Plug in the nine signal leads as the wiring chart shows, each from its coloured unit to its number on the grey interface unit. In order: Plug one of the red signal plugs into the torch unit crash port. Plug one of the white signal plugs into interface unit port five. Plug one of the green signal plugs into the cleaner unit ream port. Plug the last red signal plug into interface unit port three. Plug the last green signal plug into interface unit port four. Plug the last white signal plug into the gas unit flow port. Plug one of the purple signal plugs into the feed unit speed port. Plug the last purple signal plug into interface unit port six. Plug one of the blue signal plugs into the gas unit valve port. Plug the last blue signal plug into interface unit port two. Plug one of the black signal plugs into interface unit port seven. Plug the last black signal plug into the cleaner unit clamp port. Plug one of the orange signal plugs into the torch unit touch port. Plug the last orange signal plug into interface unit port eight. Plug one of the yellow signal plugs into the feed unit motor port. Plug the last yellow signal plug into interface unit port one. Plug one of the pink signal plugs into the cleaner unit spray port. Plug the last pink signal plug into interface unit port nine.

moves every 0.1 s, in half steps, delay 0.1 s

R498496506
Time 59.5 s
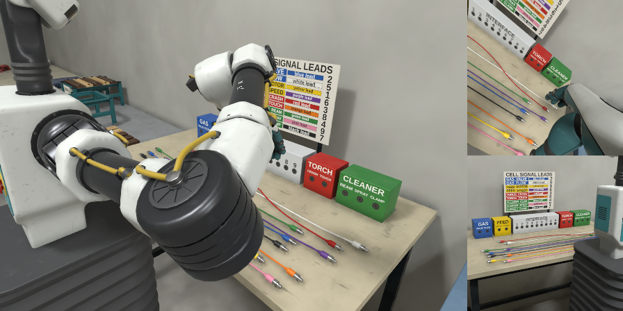C524 R506572409500600500573500568096t515488623i521606624m504606625r487607622l472604602e489541315

R497494508e500504500
R497490514505502498500e496490499
R496484522512506496500e489474494
R494476534522510493500e485468495
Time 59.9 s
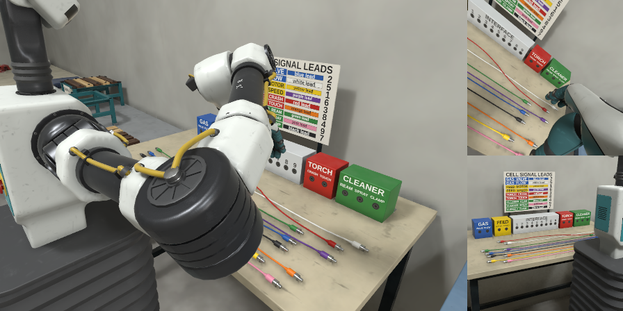C524 R506571410501600504574497567096t515488623i521606624m504606625r487607622l472604602e488538315

R491468543528510493500
R485462548534508493500
R475462551536506496500
R471464551536504500500
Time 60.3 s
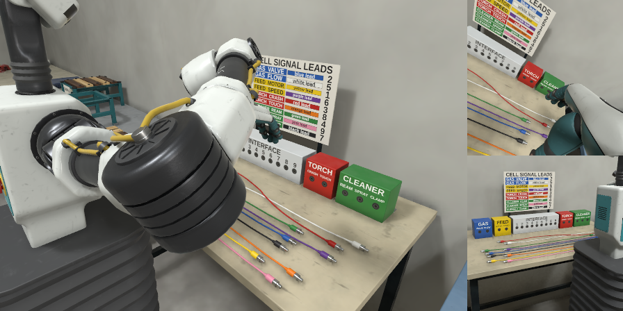C524 R504564419506596526578479559096t515488623i521606624m504606625r487607622l472604602e483529313

R468468546529500502500
R466474541526498503500
R474482531518498502500
R482490521511498504500
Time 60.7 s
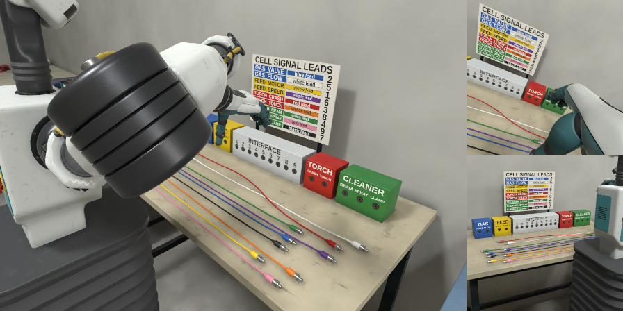C524 R498559427505590543578470555096t515488623i521606624m504606625r487607622l472604602e475515314

hold
hold
hold
hold
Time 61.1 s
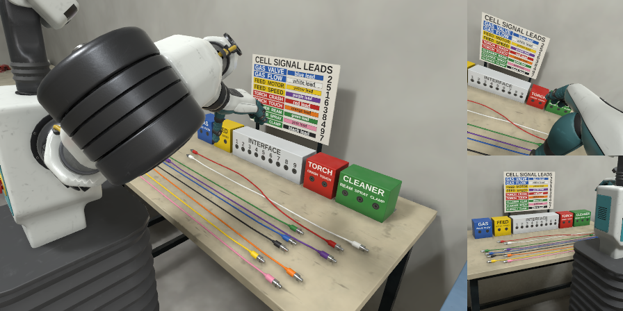C524 R498559428503590544578470555096t515488623i521606624m504606625r487607622l472604602e475515314

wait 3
Ri499500500m500492500r500498500
Ri497500500m500470494r500475500l501490505
Ri495500500m501447474r501445484l504460505
Ri495500500m502448453r502440459l507438484
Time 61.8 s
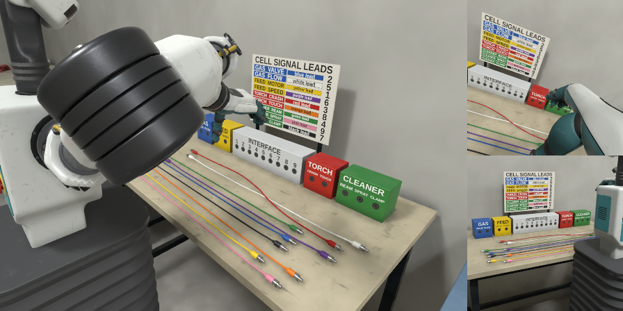C524 R498559428503590544578470555093t515488623i519606624m504586623r487592622l472599605e475515314

Rm502469456r502460446l506447457
Rm501490474l503474455
Rl500497472
Rm500499498l500500493
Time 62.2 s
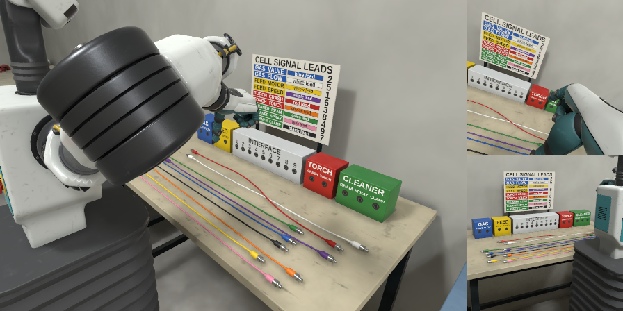C524 R498559428503590544578470555072t515488623i515605624m506544575r490540569l479538566e475515314

Rr500500499l501500498
R498502506l501500498
R498514506l501500498e513538498
R500532506e518564498
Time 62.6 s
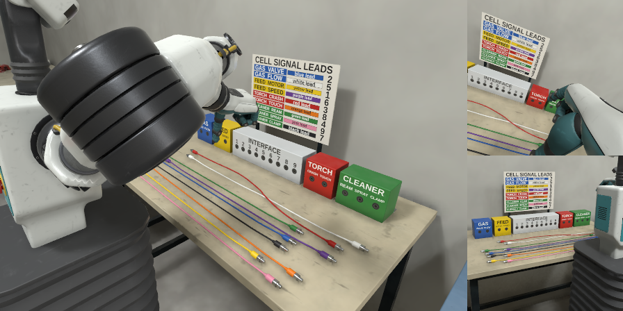C524 R498559428503590544578470555072t515488623i515605624m506543574r490540567l479539561e476517314

R499548508l500500499e526590499
R499554508e539610499
R498552506e544618501
R498544506e541614504
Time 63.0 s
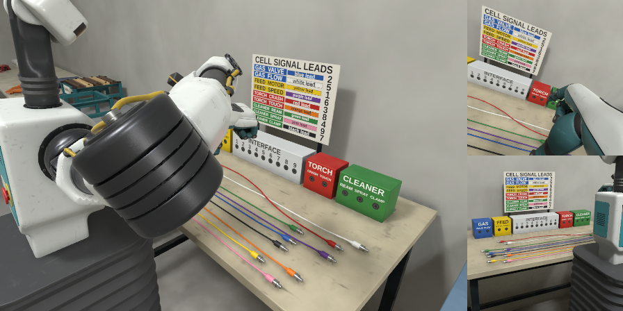C524 R498570428503590544578470555072t515488623i515605624m506543574r490540567l479539560e482536314

R498540506e543620509
R496542505e551634518
R495544507e547624523
R501548509497500501500e531590520
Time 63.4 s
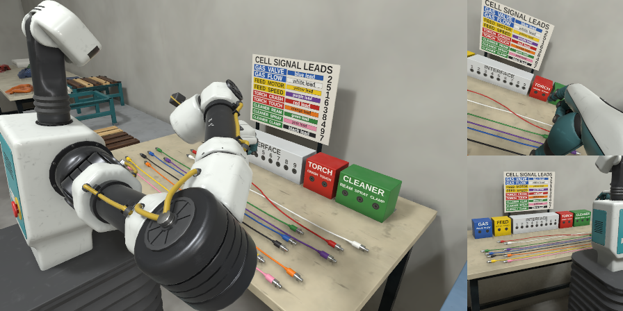C524 R498580428503590544578470555072t515488623i515605624m506543574r490540567l478539560e491561317

R503546510497500503500e515558512
R501530509e504532506
Re501512503
hold
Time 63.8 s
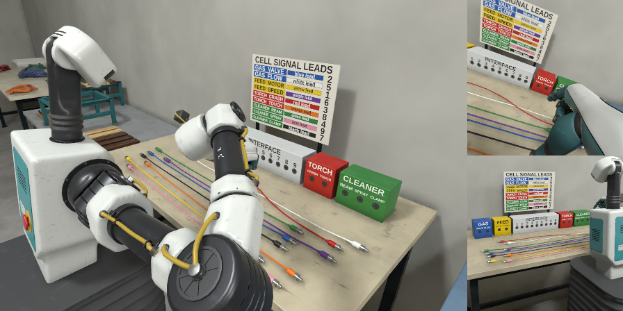C524 R499588429502590543579472555072t515488623i515605624m506543574r490540567l478539560e493569318

hold
hold
hold
hold
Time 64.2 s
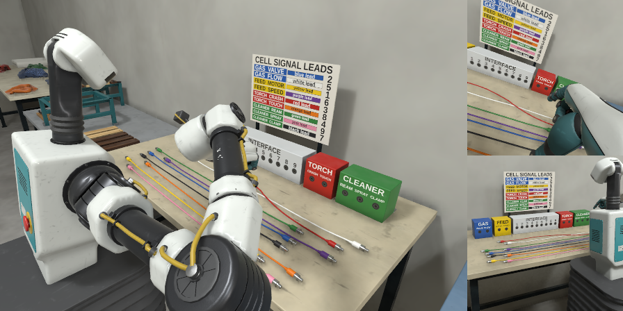C524 R499588429502590543579472555072t515488623i515605624m506543574r490540567l478539560e493569318

hold
B501501506
B503503520
B505505537
B508508552
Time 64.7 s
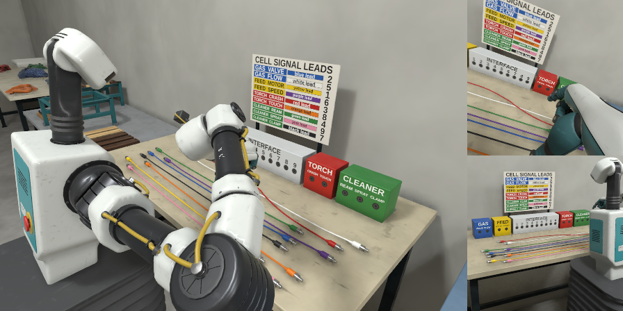C524 R498588433500590543576472558072t515488623i515605624m506543574r490540567l478539560e497569325

B509509562
B510510568
B510510568
B509509562
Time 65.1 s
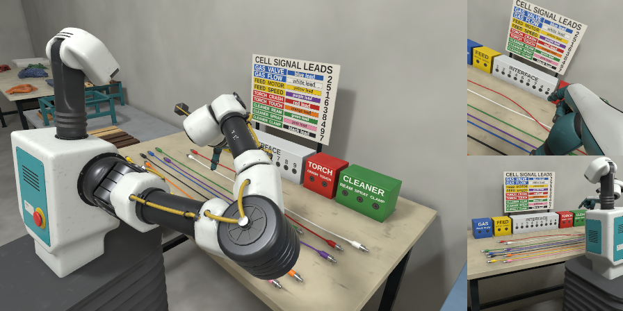C524 R491588457493590542565472571072t515488623i515605624m506543574r490540567l478539560e510569351

B507507550
B505505534
B502503516
hold
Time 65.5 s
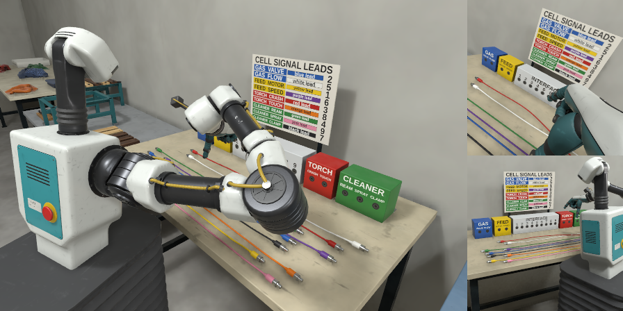C524 R483588473487590541555472579072t515488623i515605624m506543574r490540567l478539560e515569367

hold
hold
hold
hold
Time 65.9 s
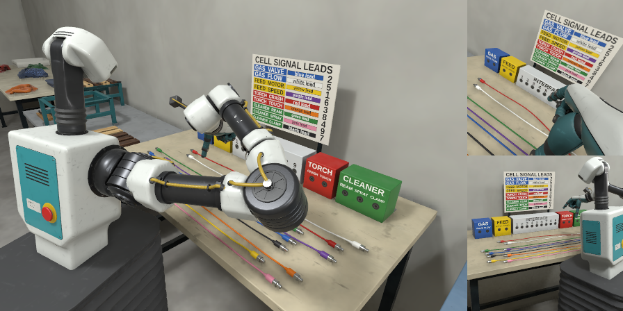C524 R483588472487590541555472579072t515488623i515605624m506543574r490540567l478539560e515569367

hold
hold
hold
R516502502493516514500t500508502i500486502e484460486
R540508502487534531500t500512502i500483502
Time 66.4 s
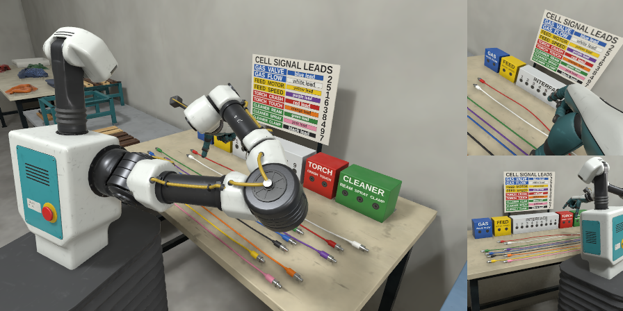C524 R483588472487590541556473578072t515488623i515605624m506543574r490540567l478539560e513567365

R555514501481548540500t500512501i500485501
R559520500481552542500t500511500i500489500
R561520497479554539500t500509500i500489500
R562522493481556540500t500511500i500489500
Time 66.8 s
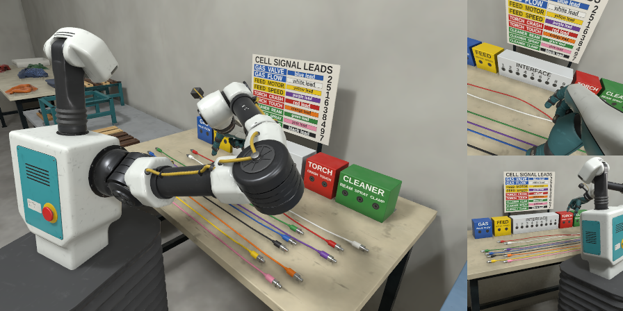C524 R494592472474590536583501556047t515503625i515585626m506543574r490540567l478539560e509555365

R564526489480558537500t500510500i500489500
R562530486479560535500t500509500i500488500
R563530480478562530500t500509500i500494500
R559530477480562527500t500509500i500494500
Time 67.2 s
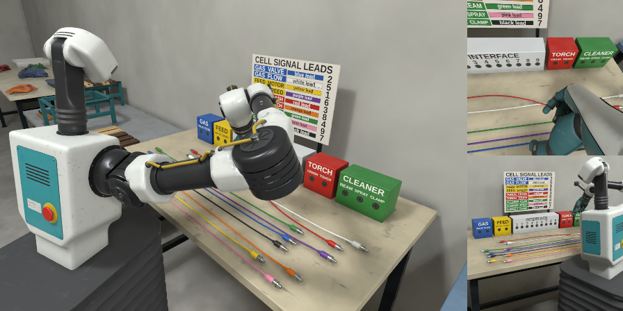C524 R508599469465586536594531517029t515514625i515571626m506543574r490540567l478539560e510550369

R561530473480564525500t500510500
R560528469480564520500t500504499i500492499r500501499
R559526466479566518500t501517495i502480494m500500498r500500497l501501498
R557526465477566515500t500503500i499500500m500501500r501500500l501500500
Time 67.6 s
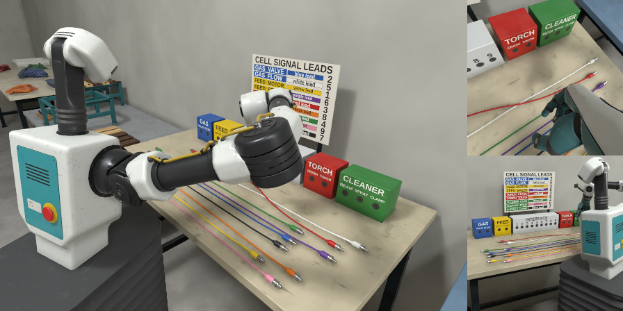C524 R521605463468586540584546470016t515524624i515565625m506543574r490540566l478539560e511549373

R555526465477566511500i499506501r500500501
R554526462476568508500m500500501l500500501
R552524461477566504500
R552522461477566500500t500499500
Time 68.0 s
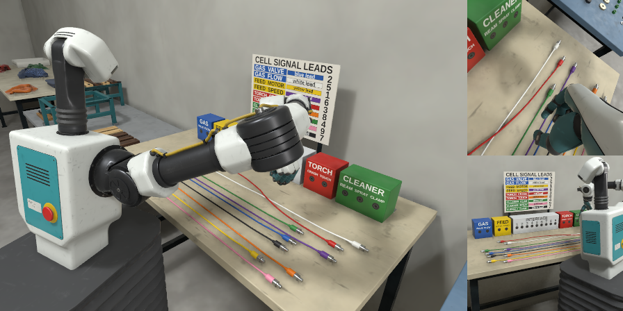C524 R533611455480590539555543428014t515527625i515566625m506544574r490540566l479539560e512545380

R548520460475566497500i500501500
R547516459474568495500
R544514461476568491500
R541514462474566489500
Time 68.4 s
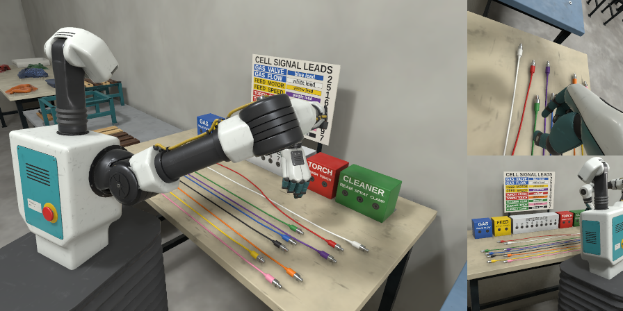C524 R545616447498596528515528405015t515526625i515567625m506543574r490540566l479539560e513542389

R537512462473564486500
R534508465472562483500
R531506469471562479500
R527506472471560475500
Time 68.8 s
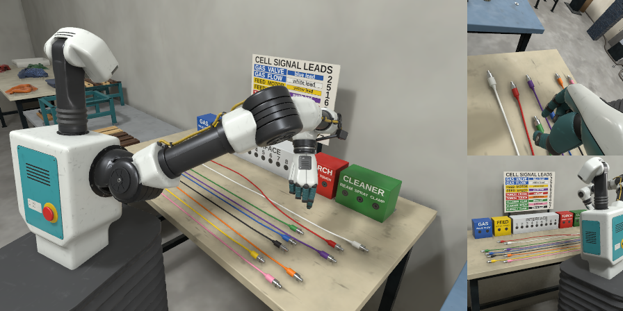C524 R553619439516599506472510405015t515526625i515567625m506543574r490540566l479539560e514542400

R523506477470558472500
R520508480470558472500
R516508486472552473500
R510508489477542475500
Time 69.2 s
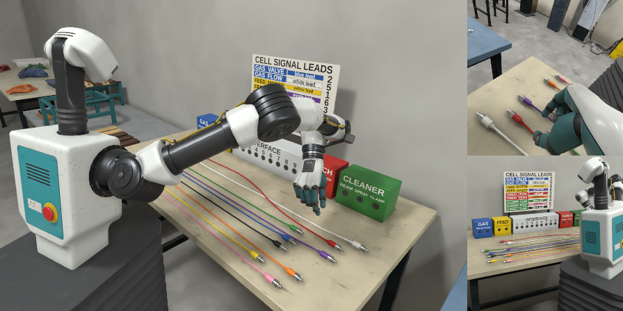C524 R559621433530592476436500423015t515526625i515567625m506543574r490540566l479539560e516546413

R504502495486524484500
hold
hold
hold
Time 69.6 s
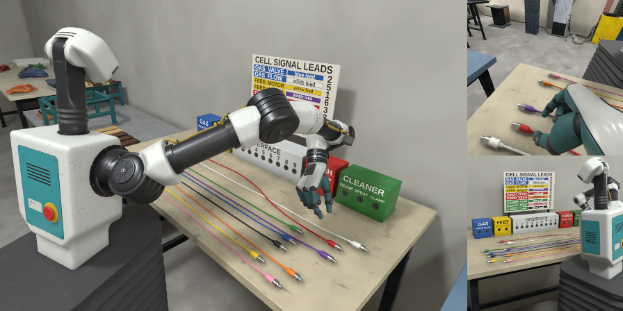C524 R560622432533587463426500433015t515526625i515567625m506543574r490540566l479539560e516548416

hold
hold
R496496499
R495494496
R495492496
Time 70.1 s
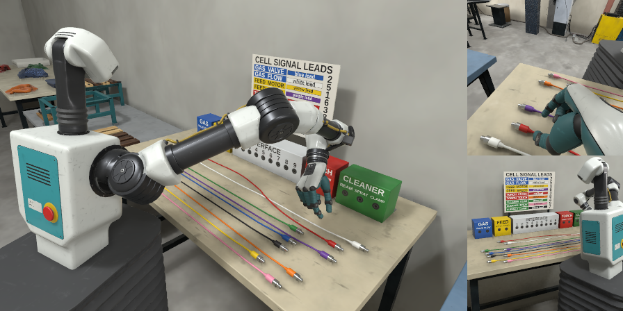C524 R560622431534587463426500433015t515526625i515567625m506543574r490540566l479539560e516548416

hold
hold
hold
R505516487499500497500
R513536475
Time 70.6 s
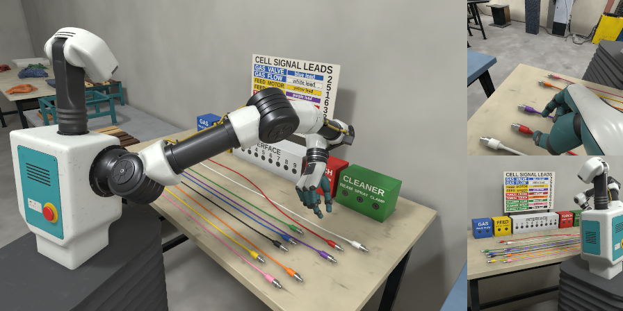C524 R560622431534587463426500433015t515526625i515567625m506543574r490540566l479539560e516548416

R519554464
R522556463
R514550473
R505540487
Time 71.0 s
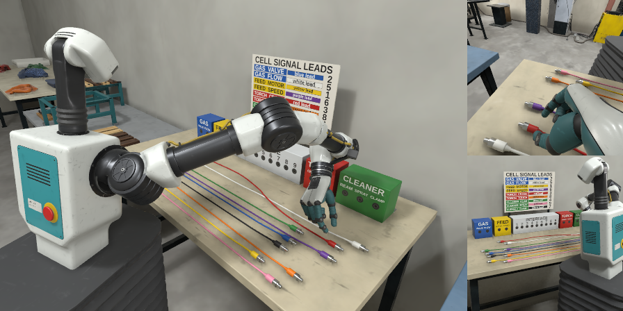C524 R565633424534586463426500433015t515526625i515567625m506543574r490540566l479539560e519555414

R499528496
R496522499
R496518499
R496516499
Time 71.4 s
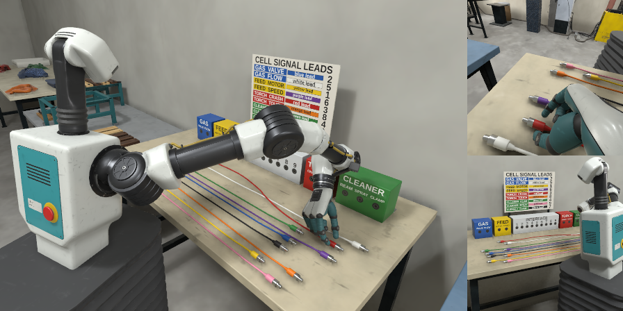C524 R565640424534586463426500433015t515526625i515567625m506543574r490540566l479539560e520557416

hold
R496500499
R496500499500502500500t499500500
hold
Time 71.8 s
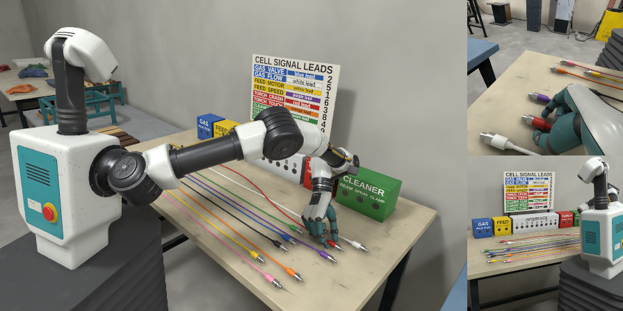C524 R565641424535586463426501433015t516526624i515567625m506543574r490540566l479539560e520558416

Rt498500500
Rt499505500i500496500
hold
Rt499506500i500495500
Rt499505500i500495500
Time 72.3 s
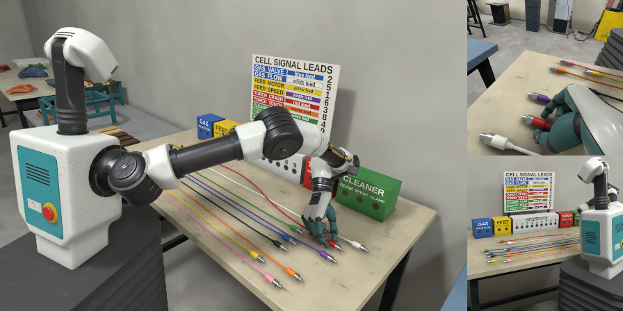C524 R565641424534586462425501434010t516530625i516564625m506543574r490540566l479539560e520558416

Rt499505500i500495500
Rt498506500i500494500
Rt498506500i500494500
Rt499505499i501495499
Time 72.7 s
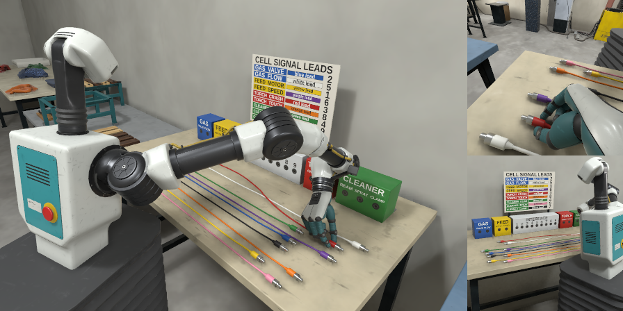C524 R565641424534586462425501434004t516533626i516561626m506543574r490540566l479539560e520558417

R499500497t500512495i502488495m500500498r500500498l500500498
R497498497t501520492i504481492m500500497r500500497l501500497
Rt501523491i503479491m500500497
R495494496m500500497r500500497l501501497
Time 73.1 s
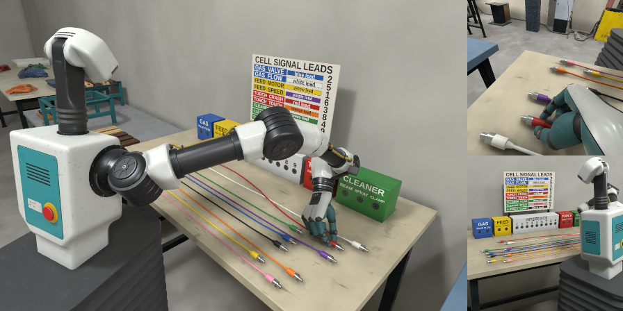C524 R565641424534586463425501434002t516534625i517559625m506543571r490540564l479539557e520558416

Rt501520493i502482493m500500497r500500497
Rt501518493i503484494m500500497l500500498
Rt501512496i502490497m500500497r500500497l500500498
Rt501511497i502491497m500500497l500500498
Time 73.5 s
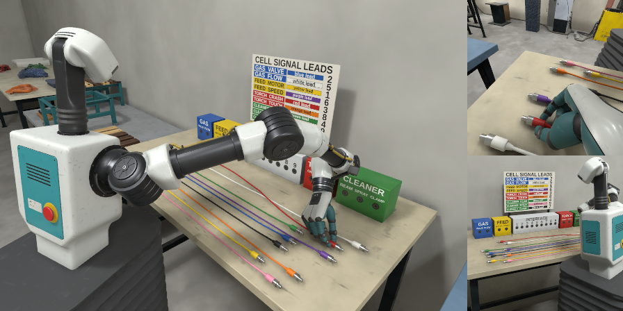C524 R565641423534586462425501434002t516534624i516559625m506544568r490540561l479540555e520558416

Rt501510497m500500497r500501497l500501498
R496484499m500500497r500501497l500501498
R496464499m500500497l500501498
R496444499
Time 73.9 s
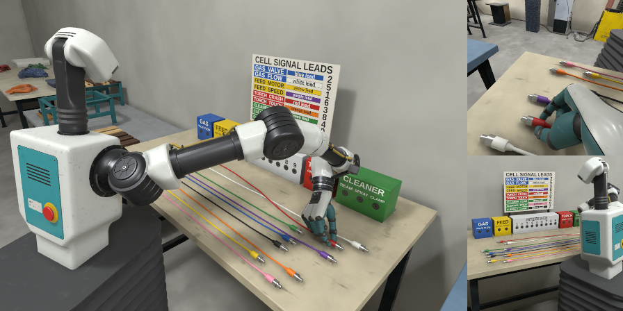C524 R565638423534586462425501433003t516534625i516559625m506544564r490541557l478541552e520557415

R497430497m500501498r500501499l500501499
R499434496500490500500
R503446497501472503500
R504464499502454505500t502511497r500502499
